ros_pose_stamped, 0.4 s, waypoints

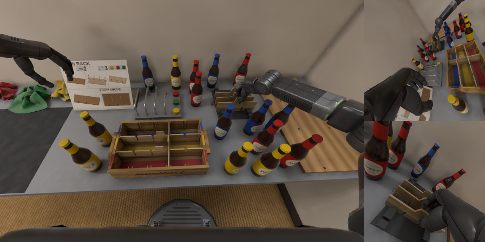R 616 -297 896, 4 0 -100, 100 5 4, 13, tips 15 33 124, 21 61 125, 4 61 125, -12 62 122, -28 63 109. L 443 380 1144, 5 -7 -100, -57 82 -9, 40, tips 15 -19 125, 21 -74 125, 4 -74 126, -13 -75 122, -28 -76 110. Base. Head 0 52. Camera 75 1 1415, 61 0 -79, 0 -100 0
right_pose: {position: {x: 0.6157, y: -0.2970, z: 0.8962}, orientation: {x: 0.690, y: 0.724, z: 0.013, w: 0.014}}
right_gripper: {position: 0.0133}
right_thumb: {thumb_x: 0.0151, thumb_y: 0.0330, thumb_z: 0.1239}
right_index: {index_x: 0.0210, index_y: 0.0612, index_z: 0.1251}
right_middle: {middle_x: 0.0042, middle_y: 0.0615, middle_z: 0.1250}
right_ring: {ring_x: -0.0124, ring_y: 0.0619, ring_z: 0.1219}
right_little: {little_x: -0.0279, little_y: 0.0633, little_z: 0.1092}
left_pose: {position: {x: 0.4430, y: 0.3801, z: 1.1442}, orientation: {x: -0.298, y: 0.954, z: -0.042, w: 0.011}}
left_gripper: {position: 0.0400}
left_thumb: {thumb_x: 0.0152, thumb_y: -0.0192, thumb_z: 0.1245}
left_index: {index_x: 0.0213, index_y: -0.0744, index_z: 0.1255}
left_middle: {middle_x: 0.0040, middle_y: -0.0740, middle_z: 0.1256}
left_ring: {ring_x: -0.0126, ring_y: -0.0745, ring_z: 0.1216}
left_little: {little_x: -0.0278, little_y: -0.0762, little_z: 0.1095}
base: {forward: 0.0000, left: 0.0000, turn_left: 0.000}
head: {pan: 0.001, tilt: 0.900}

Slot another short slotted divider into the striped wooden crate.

right_pose: {position: {x: 0.6158, y: -0.2965, z: 0.8982}, orientation: {x: 0.690, y: 0.723, z: 0.019, w: 0.019}}
right_gripper: {position: 0.0065}
right_thumb: {thumb_x: 0.0161, thumb_y: 0.0402, thumb_z: 0.1219}
right_index: {index_x: 0.0210, index_y: 0.0579, index_z: 0.1241}
right_middle: {middle_x: 0.0041, middle_y: 0.0610, middle_z: 0.1250}
right_ring: {ring_x: -0.0124, ring_y: 0.0569, ring_z: 0.1219}
right_little: {little_x: -0.0279, little_y: 0.0583, little_z: 0.1092}
left_pose: {position: {x: 0.4426, y: 0.3805, z: 1.1442}, orientation: {x: -0.294, y: 0.955, z: -0.039, w: 0.009}}
left_gripper: {position: 0.0402}
left_thumb: {thumb_x: 0.0146, thumb_y: -0.0201, thumb_z: 0.1246}
left_middle: {middle_x: 0.0040, middle_y: -0.0740, middle_z: 0.1255}
left_ring: {ring_x: -0.0126, ring_y: -0.0746, ring_z: 0.1216}
left_little: {little_x: -0.0278, little_y: -0.0756, little_z: 0.1095}
base: {forward: -0.0007, left: 0.0009, turn_left: 0.000}
head: {pan: -0.002, tilt: 0.900}
